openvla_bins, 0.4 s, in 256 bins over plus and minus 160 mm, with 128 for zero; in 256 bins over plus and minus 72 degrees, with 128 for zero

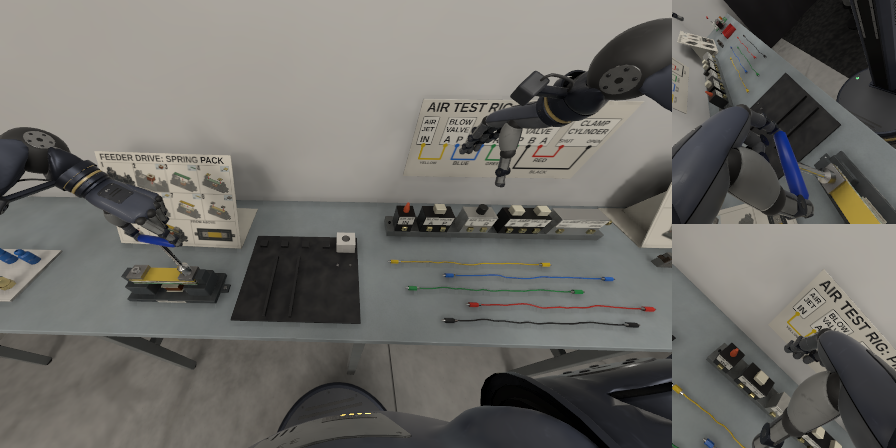R 301 -125 461, 0 67 75, -18 -73 65, 96, tips 15 -12 123, 21 106 124, 4 106 125, -13 107 122, -28 104 102. L -394 33 493, 2 67 75, -98 -13 15, 58, tips 16 2 125, 14 -96 125, 7 -45 63, -10 -43 56, -22 -42 51. Base. Camera 619, 0 -66 -75

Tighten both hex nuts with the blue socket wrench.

128 128 128 128 128 128 255 128 128 128 128 128 128 128 128 128 128 128 128 128 128 128 128 128 128 128 133 134 114 127 128 128 129 129 128 128 128 128 128 128 128 128 128 128 128 128 128
